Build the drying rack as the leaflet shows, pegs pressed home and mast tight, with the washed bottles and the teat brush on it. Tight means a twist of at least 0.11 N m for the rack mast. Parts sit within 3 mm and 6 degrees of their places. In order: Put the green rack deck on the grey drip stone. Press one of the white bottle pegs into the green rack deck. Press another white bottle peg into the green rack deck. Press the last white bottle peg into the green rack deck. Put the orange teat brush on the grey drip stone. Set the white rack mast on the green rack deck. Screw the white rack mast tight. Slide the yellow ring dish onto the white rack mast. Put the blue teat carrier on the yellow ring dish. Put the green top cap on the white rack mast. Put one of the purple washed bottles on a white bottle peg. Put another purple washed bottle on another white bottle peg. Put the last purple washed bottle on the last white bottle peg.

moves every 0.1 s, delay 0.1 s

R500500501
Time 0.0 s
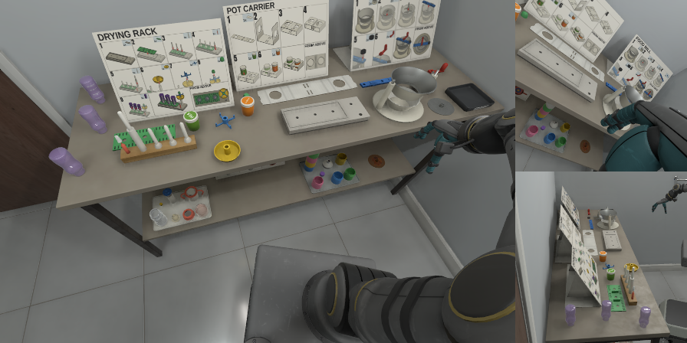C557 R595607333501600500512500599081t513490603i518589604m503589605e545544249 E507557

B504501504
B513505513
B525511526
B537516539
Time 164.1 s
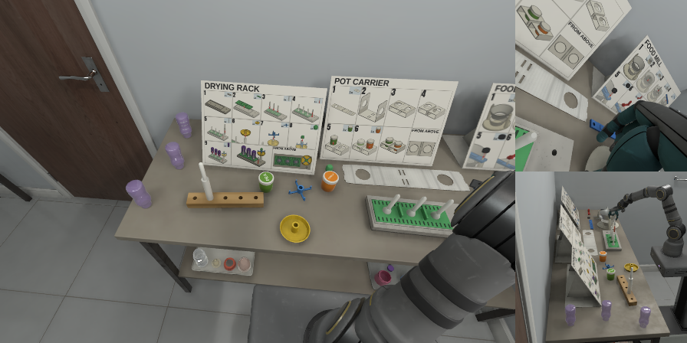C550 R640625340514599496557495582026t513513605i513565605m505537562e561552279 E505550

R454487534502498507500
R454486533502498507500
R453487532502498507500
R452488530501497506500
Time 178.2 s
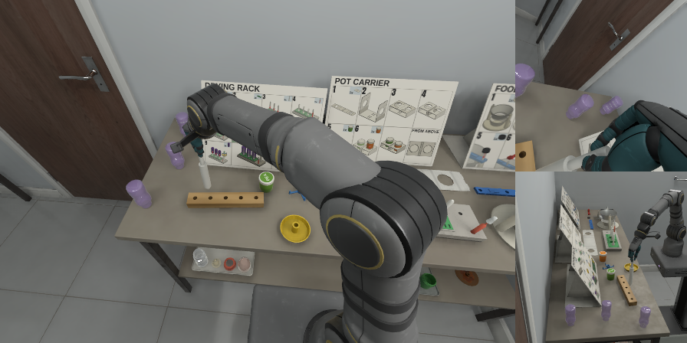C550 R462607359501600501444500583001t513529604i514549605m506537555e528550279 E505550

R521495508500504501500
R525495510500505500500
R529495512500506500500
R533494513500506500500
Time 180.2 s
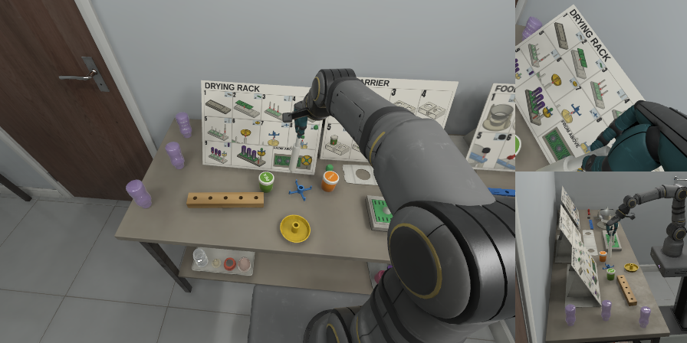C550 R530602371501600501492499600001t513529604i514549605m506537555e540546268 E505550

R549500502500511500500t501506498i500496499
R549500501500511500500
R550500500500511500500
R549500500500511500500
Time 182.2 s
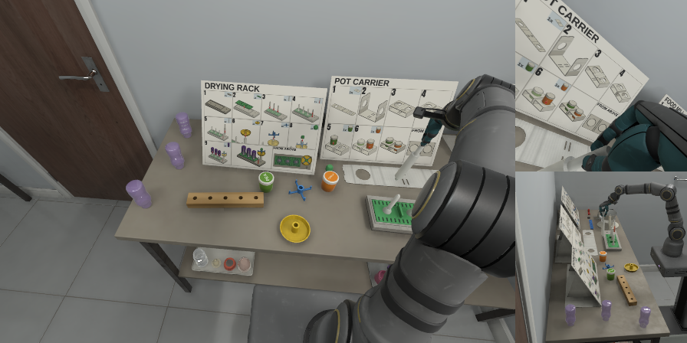C550 R614605364500600500555500584000t513530604i513549605m506537555e552550281 E505550

R547505490500509499500
R547505490500509499500
R547506489500509500500
R547506489500509500500
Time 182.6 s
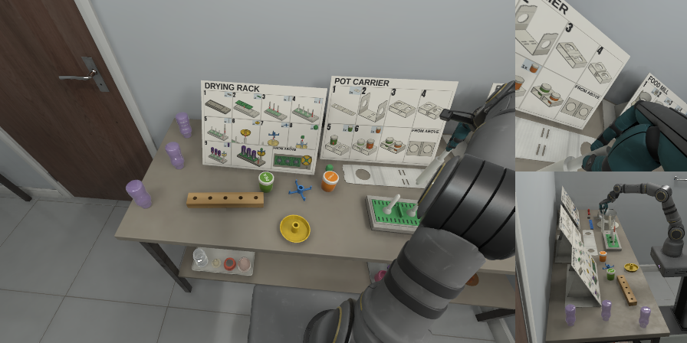C550 R627606361501600500562500578000t513530604i513549605m506537555e558554285 E505550

R546506488501510500500
R542506486501509499500
R538507483500509499500
R532506481500507499500
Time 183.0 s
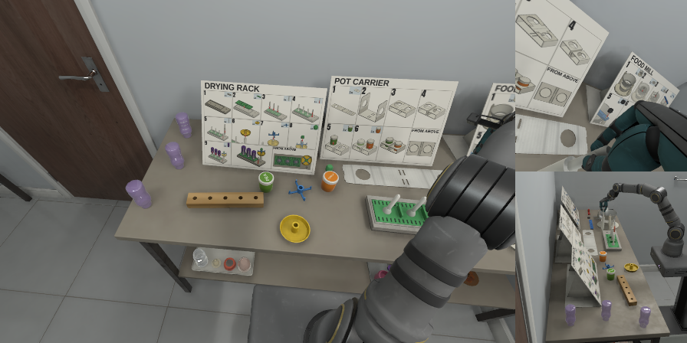C550 R644608355501600500571500570000t513530604i513549605m506537555e565558289 E505550

R528506480500505500500
R523505480500504500500
R519505481500503500500
R515504484500503500500
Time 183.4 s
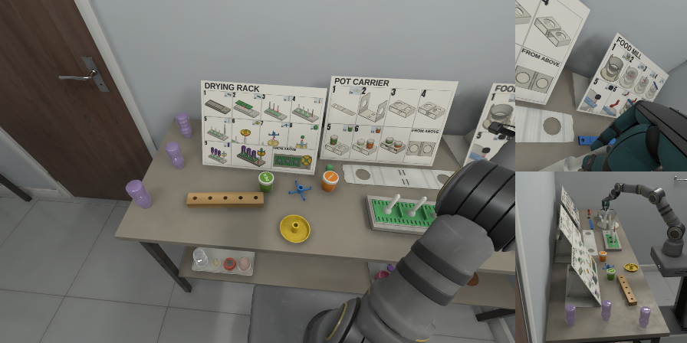C550 R652610349500600500575500566000t513530604i513549605m506537555e569560288 E505550

R512504487
R509503490500502500500
R506502493
hold
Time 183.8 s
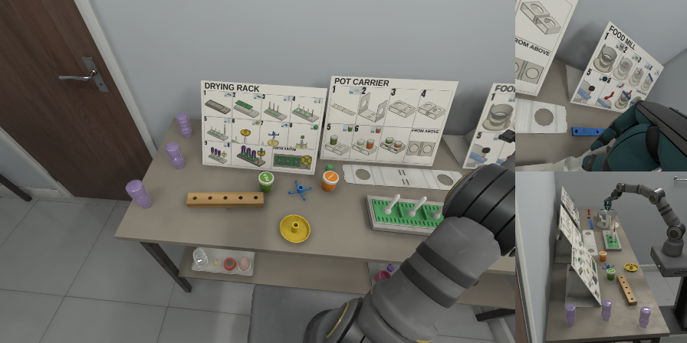C550 R656611345500600500577500564000t513530604i513549605m506537555e570560287 E505550

R501500499
hold
hold
hold
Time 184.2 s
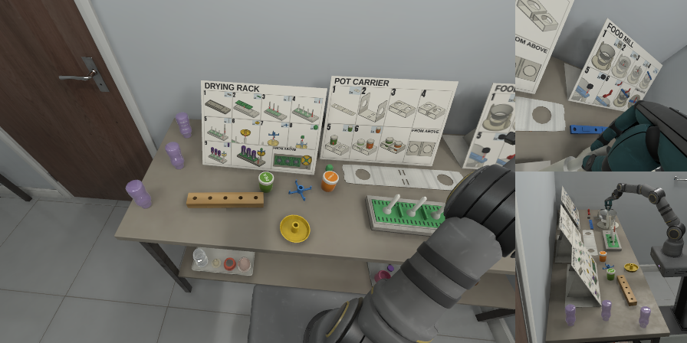C550 R656611344500600500577500564000t513530604i513549605m506537555e570560287 E505550

hold
R499500500
hold
hold
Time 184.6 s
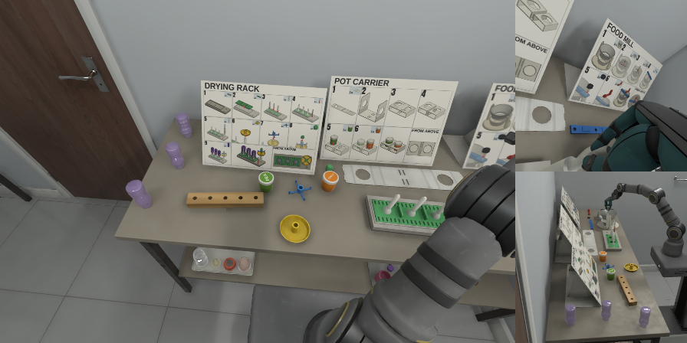C550 R656611344500600500577500564000t513530604i513549605m506537555e570560287 E505550

hold
R500503500
R501506500
R501509500
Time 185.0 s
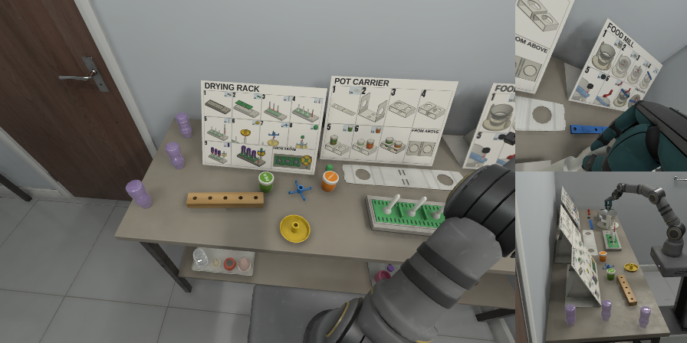C550 R656612344500600500577500564000t513530604i513549605m506537555e570560287 E505550

R502510500
R501508500
R501507500
R500506500
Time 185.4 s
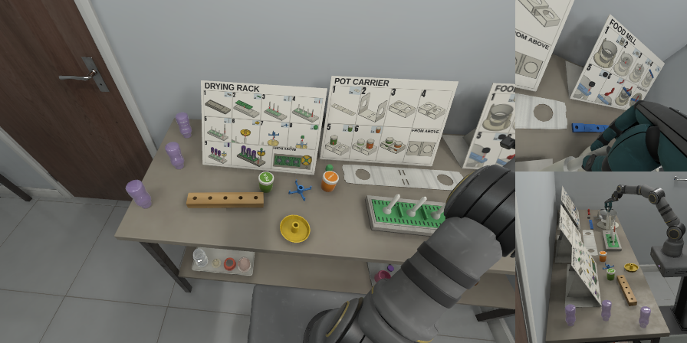C550 R656615344500600500577500564000t513530604i513549605m506537555e571561287 E505550

R500505500
R500503500
hold
hold
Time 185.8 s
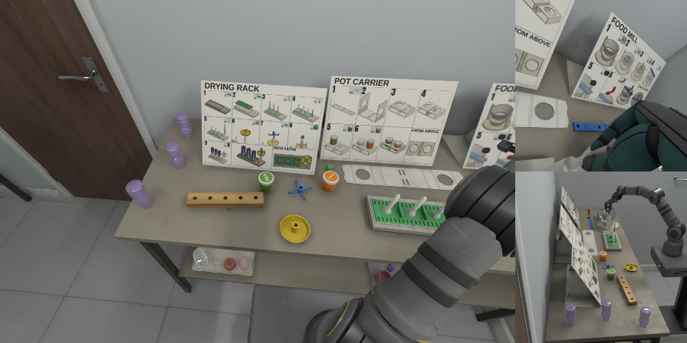C550 R657617344500600500577500564000t513530604i513549605m506537555e571561287 E505550

hold
R500501500
R500503500
R500504501
R500504501
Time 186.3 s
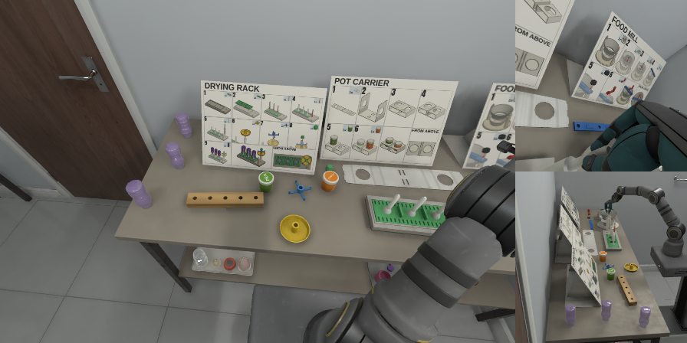C550 R657618344500600500577500564000t513530604i513549605m506537555e571561287 E505550

hold
R500502500
R500502500
R500503500
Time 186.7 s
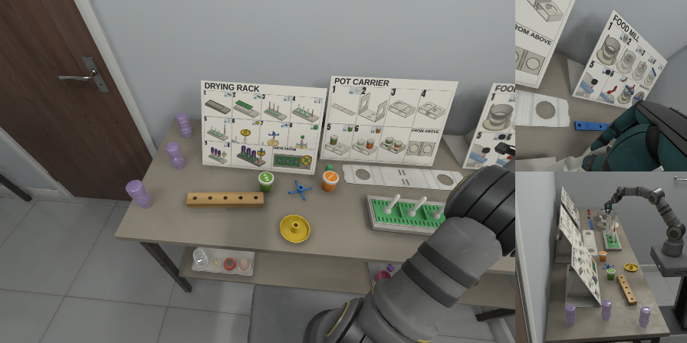C550 R657619344500600500577500564000t513530604i513549605m506537555e571561288 E505550

R500503500
R500503500
R500503500
R500503500
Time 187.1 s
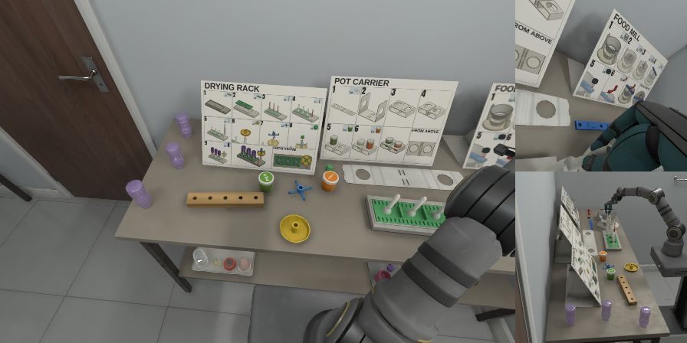C550 R657620344500600500577500564000t513530604i513549605m506537555e571561288 E505550

R500503500
R500502500
R500502500
R500502500
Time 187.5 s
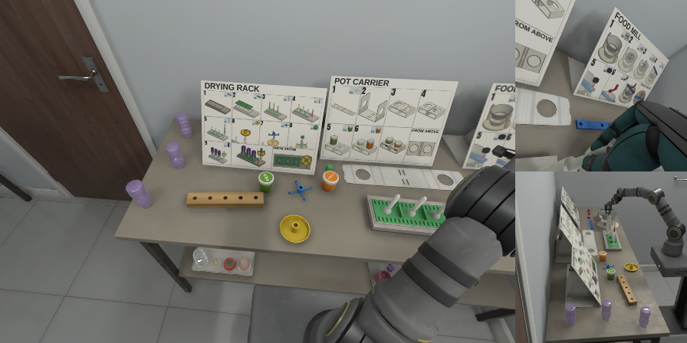C550 R657621344500600500577500564000t513530604i513549605m506537555e572561288 E505550

R500503501
R500503501
R500499500500500500500t498509497
R501499500
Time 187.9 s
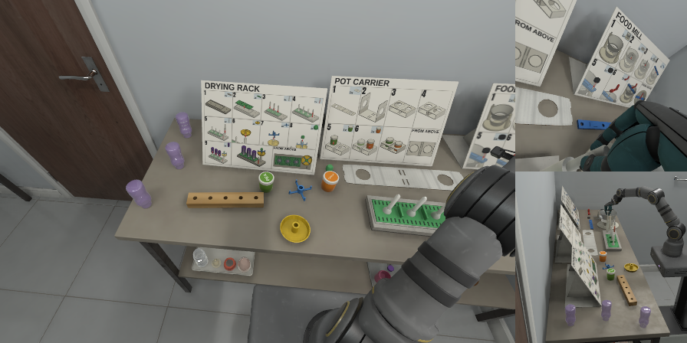C550 R657622344500600500577500564001t514528605i514548605m506537555e572562288 E505550

Rm500501499
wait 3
R501500499
R500500499t499511497i501493498m500500499
Rt499512496i501492497
Rt499512496i502490497m500500499
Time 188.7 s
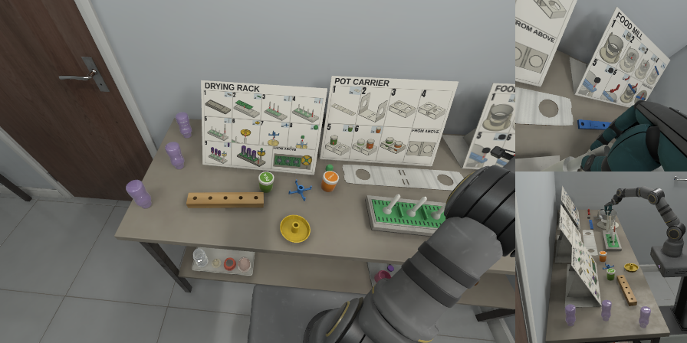C550 R657622344500600500577500564001t514530604i513548605m506538554e572562288 E505550

Rt499512495i502489496
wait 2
Rt501505498i501496498m500500501
Rt500496500i500504500m500500502
Rt499496500i501505500
R500499500t495497500i504503500m500500502
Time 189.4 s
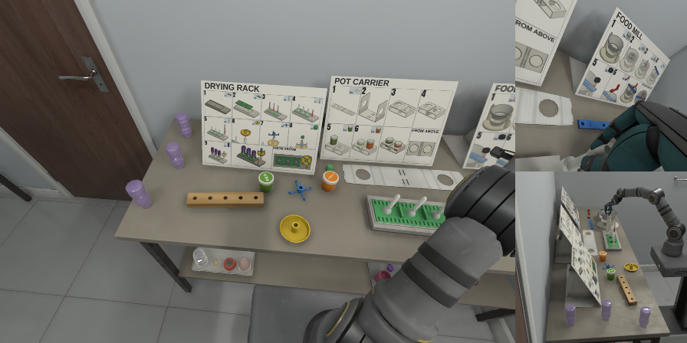C550 R656621344500600500577500564005t514527604i514551605m506538555e571561287 E505550

Rt491501500i507500500m500500502
Rt491504500i509497500m500500502
Rt494505500i506495500
Rt500507500i501493500m500500501
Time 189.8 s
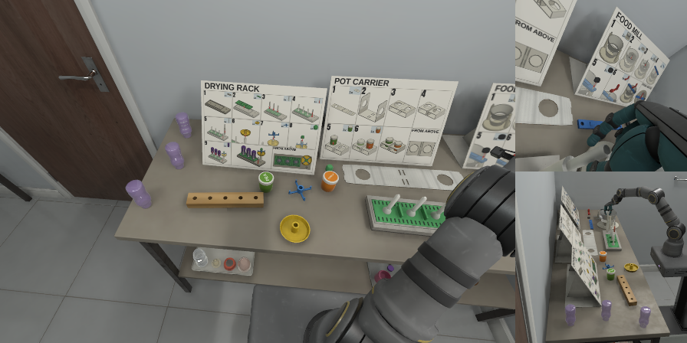C550 R656621344500600500577500564002t505529604i523550605m506538557e571561288 E505550

Rt506509499i496490498m500500501
Rt508511498i494489496
Rt510507499i496493498m500500501
Ri497494498
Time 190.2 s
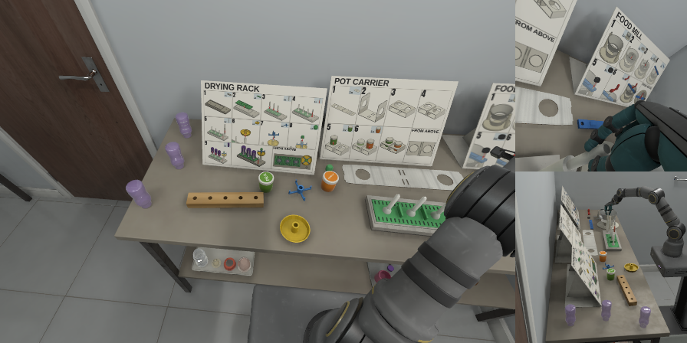C550 R656621344500600500577500564000t507531605i520544605m506538558e571561288 E505550

Rt509508498
Rt509509497i497493496
hold
Rt509510496i496492496
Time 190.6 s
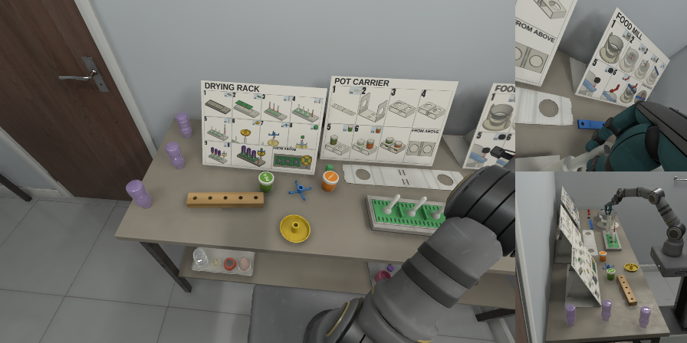C550 R656621344500600500577500564000t508530605i518545605m506538558e571561288 E505550

Rt509511496
Rt509512496m500500501
hold
Rt503500499i499502500
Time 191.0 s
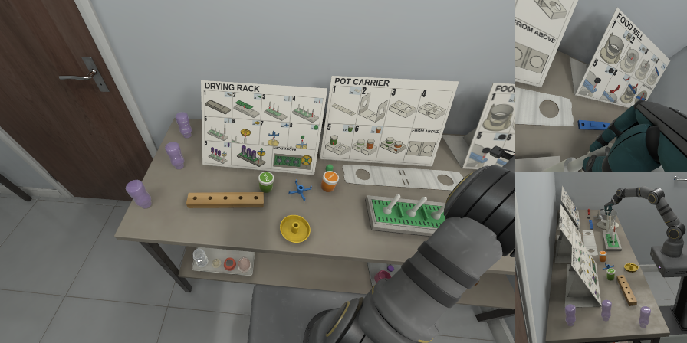C550 R656621344500600500577500564000t514529605i514547605m506538559e571561287 E505550

Rt502497499i499505500
Rt501496499i499505500
Rt498497500i502504500
R500500500t493499500i506501500
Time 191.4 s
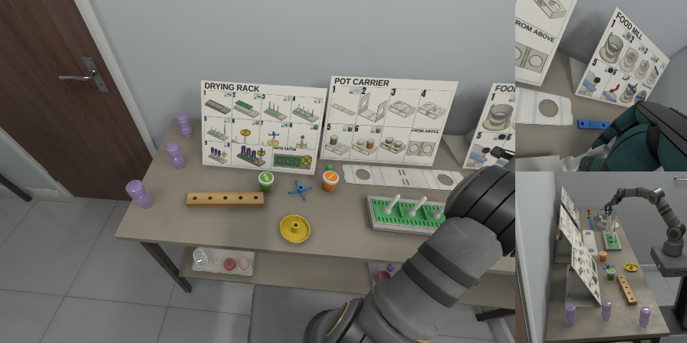C550 R656621344500600500577500564007t514526604i514552605m506538559e571561287 E505550

Rt489503500i509498500
Rt490505500i509496500
Rt496507500i504494500
Rt503509499i498491498
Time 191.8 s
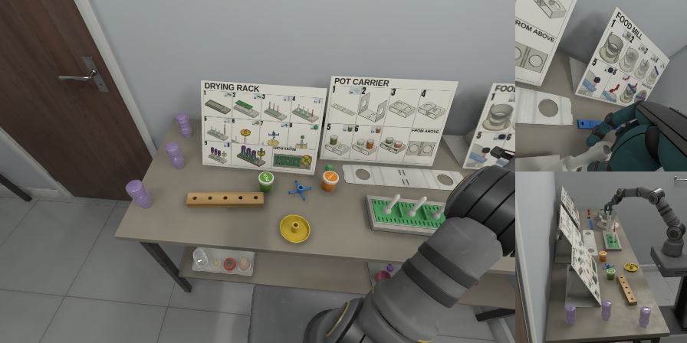C550 R656621344500600500577500564000t504531604i523548605m506538559e571561288 E505550

Rt508511499i495489497
Rt510508499
hold
Rt509507498i496494497
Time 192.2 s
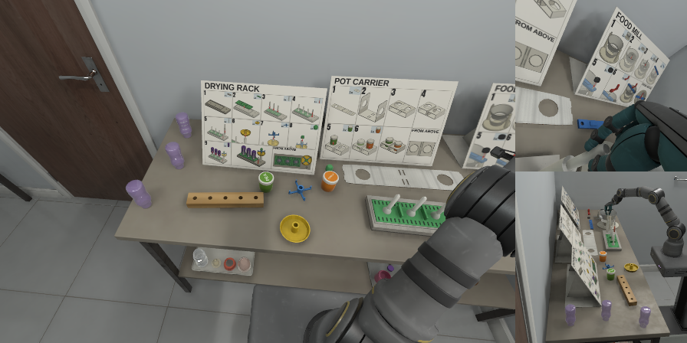C550 R656621344500600500577500564000t507532605i521545605m506538559e571561288 E505550

Rt509508497i496493497
hold
Rt509510496i497492496
Rt509511496
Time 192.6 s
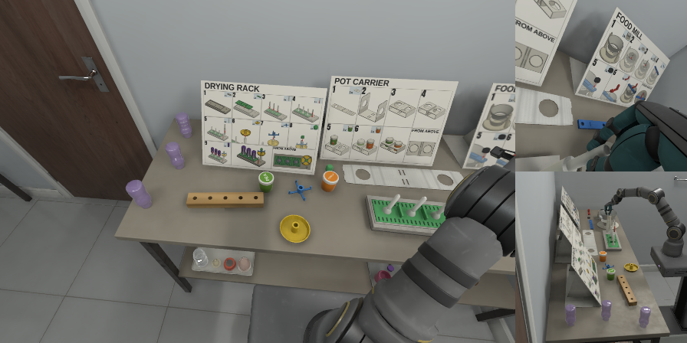C550 R656621344500600500577500564000t508530604i517546605m506538559e571561288 E505550

Rt509512496i498491496
hold
Rt505512497i501490497
Rt504507497i501495498
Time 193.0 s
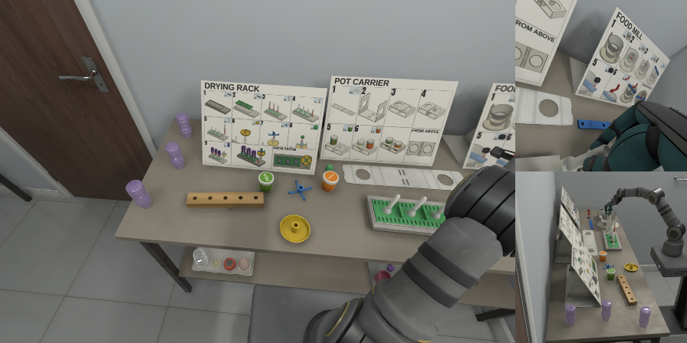C550 R656621344500600500577500564001t512529605i514548605m506538559e571561287 E505550

Rt504499499i500502500
Rt504496500i499505500
Rt503497500
Rt500498500
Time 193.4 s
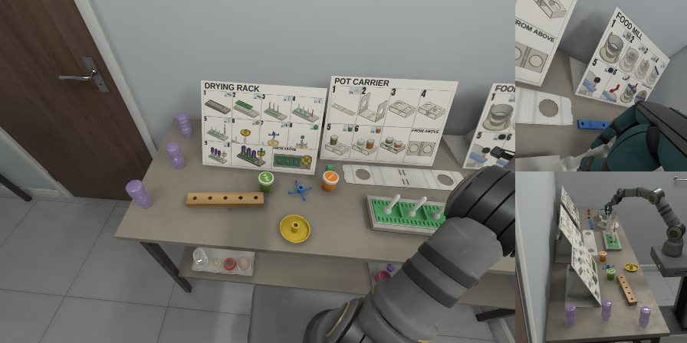C550 R656621344500600500577500564006t516526604i513552605m506538559e571561287 E505550

Rt499499500
Rt498499500
Rt500500501
Rt499500500m500500501
Rt498500500m500499503
hold
Rt499498500i500502500
hold
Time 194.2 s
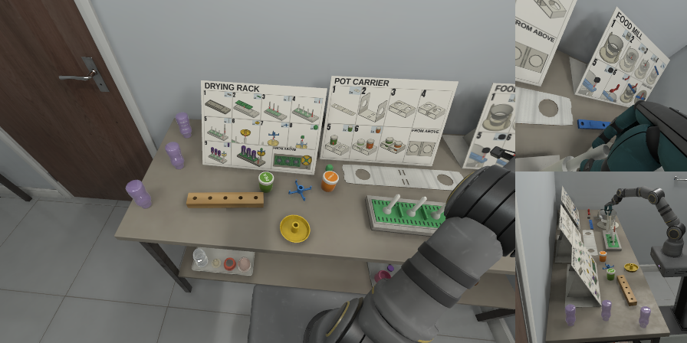C550 R656621344500600500577500564009t513524605i513555605m506537562e571561288 E505550

R500501500
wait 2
R500501501
hold
R500501501
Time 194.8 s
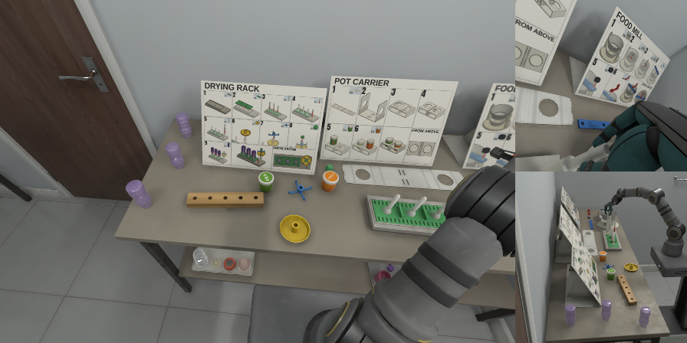C550 R656622344500600500577500564010t513523605i513555605m506537562e571561288 E505550

hold
R500501500
hold
R500501500m499500500
hold
R500501500m499500501
Ri499500500
hold
R499501501
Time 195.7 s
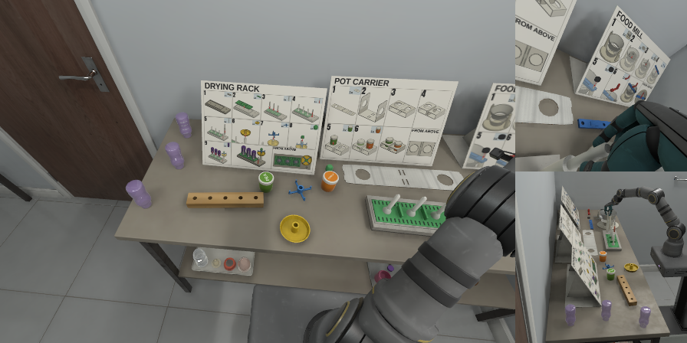C550 R656622344500600500577500564009t513523605i512555605m506536563e572561288 E505550

hold
hold
R500500501m501499501
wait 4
Rm500501500
R499500501t500506500i501495500
hold
Ri501494500
R500500501t500502500i500494500
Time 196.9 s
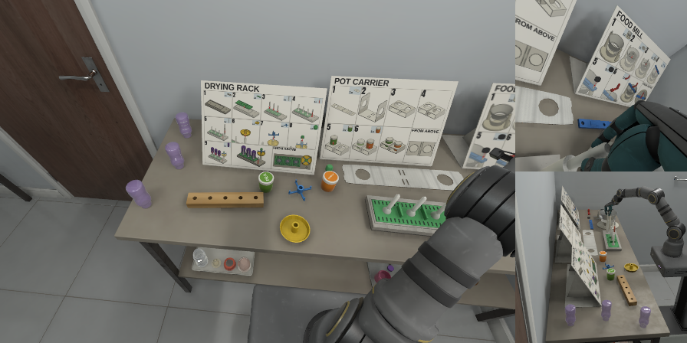C550 R656622344500600500577500564003t513527605i513550606m506537562e571561288 E505550

Rt500500499i500494500
Rt500505498i500496498
R500501500t501510497i502492496m500500497
Rt501514496i502489495
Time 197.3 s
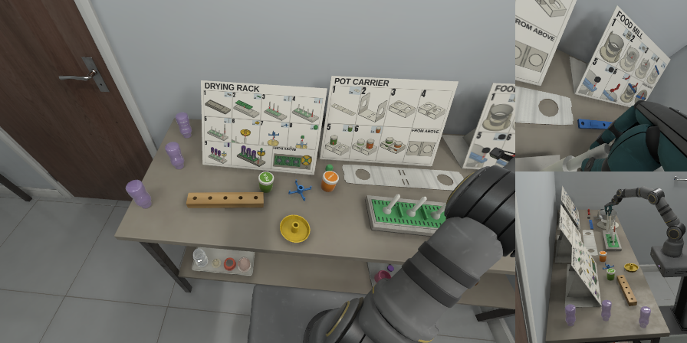C550 R656622344500600500577500564002t513528604i514548605m506537561e572561288 E505550

R500501500t501510497i501493497
R500501500m500500497
Rt501507498i501494498
R500502500t501506499i501495499m500500497
Rt501507498i501494498
R500501501t501508498i501492498m500500497
Rt501510497i501491497
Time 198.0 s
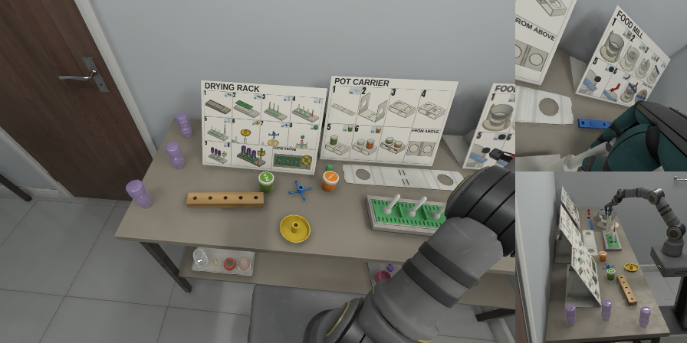C550 R656623344500600500577500564002t513529604i513549605m506537556e572561288 E505550

R500502501t501511497i502490497m500500498
Rt501512496i502489496m500500498
hold
hold
hold
R500501500
hold
hold
R500502501
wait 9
R500501500
hold
R500502500
hold
hold
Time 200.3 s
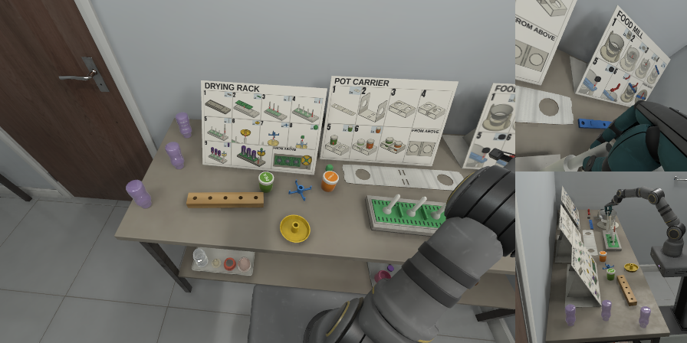C550 R656623344500600500577500564001t512529604i514548605m506537553e572561288 E505550

R500502501500504500500
R500502501500510500500
R500502501500515500500
R500501500499518500500
R501501500499520500500
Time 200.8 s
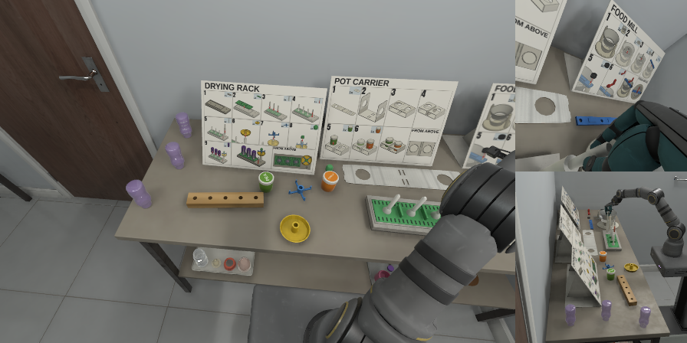C550 R656623344500600500585500553001t512529604i514548605m506537553e569561290 E505550

R500502501499520500500
R501502501500520500500
R500501500500520500500
R500501500500520500500t505512496m500501499
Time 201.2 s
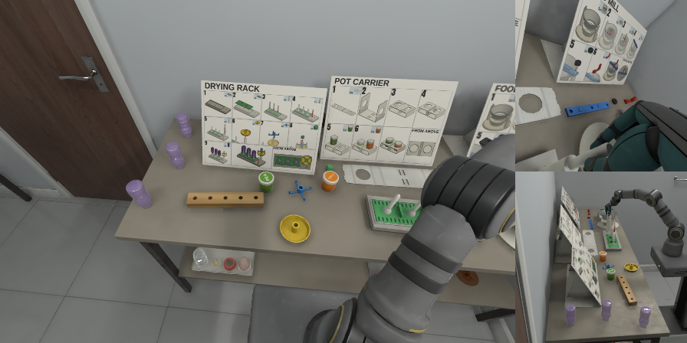C550 R656623344500600500595500532001t510529604i514548605m506537553e566563296 E505550

R500502500500520499500
R501502500499520500500
R501501500499520500500
R501501501499520500500
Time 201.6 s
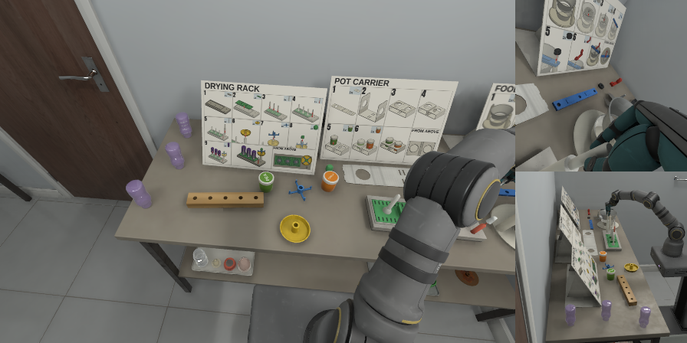C550 R656623344500600500600500509001t511529604i514548605m506538552e564567301 E505550

R500501501500520500500
R500502500500520500500
R500502500500520500500
R500501501500520500500
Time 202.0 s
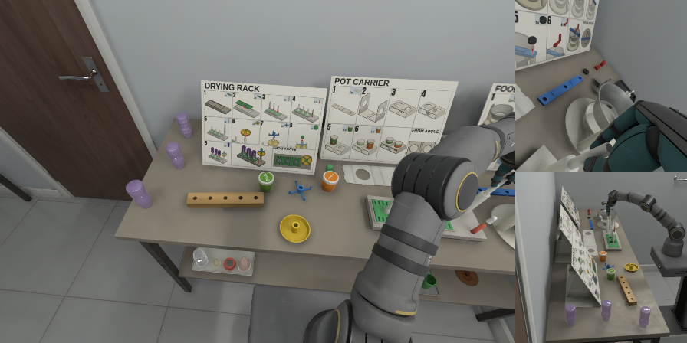C550 R657623344500600500599500489001t511529604i514548605m506538552e563571305 E505550

R501501501500520500500
R501501500500517500500
hold
hold
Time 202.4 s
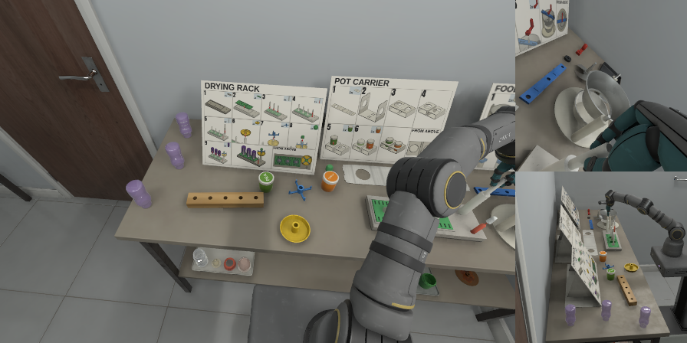C550 R657623344500600500594500467001t511529604i514548605m506538552e565576308 E505550

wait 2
R500500500t503506498i501495498
Rt499500500i500499500
Rt500499500i500501500
Rt500499500i499502500
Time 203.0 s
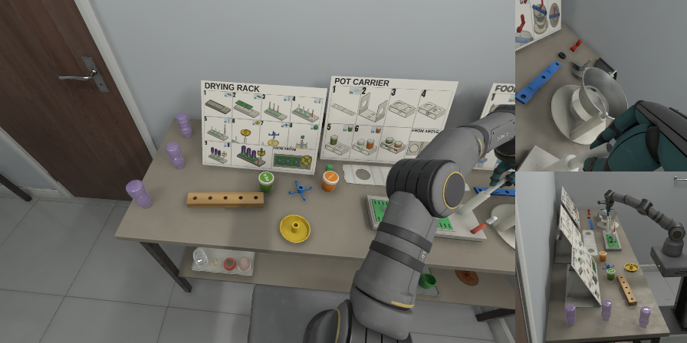C550 R657623344500600500594500466004t510527604i513550605m506538552e566576308 E505550

Rt501498500i500502500
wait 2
Ri500502500m500500502
Rt501500500i499502500m500498506
Rm500499507
Rt501500500
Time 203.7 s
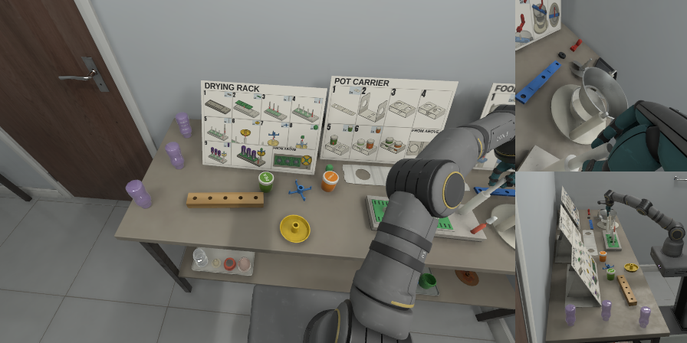C550 R657623344500600500594500466006t512526604i513553606m506537557e565576308 E505550

Rm499501503
Rm499500503
hold
Rm500500503
Rm500500504
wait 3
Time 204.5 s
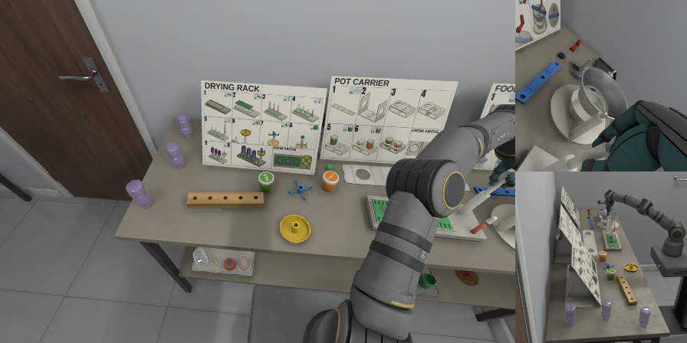C549 R657623344500600500594500465006t512526604i513553606m505536563e566577308 E505550

hold
R500500501
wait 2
R501500501500493500500
R501500501500480500500m501500500
R501500501500469500500
R500501501500463500500
